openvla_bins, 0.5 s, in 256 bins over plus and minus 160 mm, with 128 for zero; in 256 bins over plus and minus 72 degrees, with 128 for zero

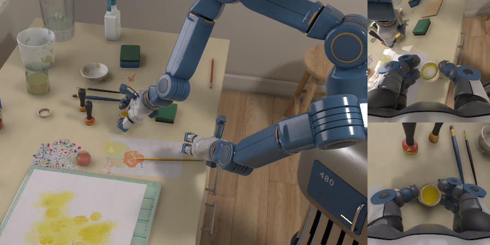R -173 -22 1799, -67 33 67, 26 -74 62, 30, tips 0 -27 108, 16 23 107, -17 29 110. L 45 57 1651, -38 -13 92, 91 13 39, 30, tips 0 28 116, 15 -23 116, -15 -27 117. Camera 1142, 5 -78 -63

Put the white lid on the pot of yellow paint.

140 104 101 128 125 123 123 128 119 130 127 139 131 129 136 130 107 107 97 142 136 106 33 128 127 128 128 129 128 128 129 128
